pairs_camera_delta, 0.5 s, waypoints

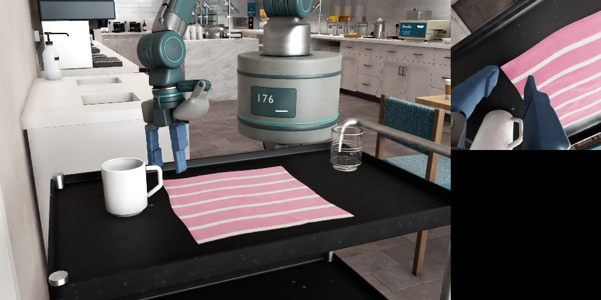R -102 35 946, 11 96 26, 89 2 -45, 50. Camera 1215, -1 -95 -30

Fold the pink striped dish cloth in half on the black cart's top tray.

position x=-3 y=+6 z=+2 rotation rx=-0.2 ry=-0.1 rz=+0.4
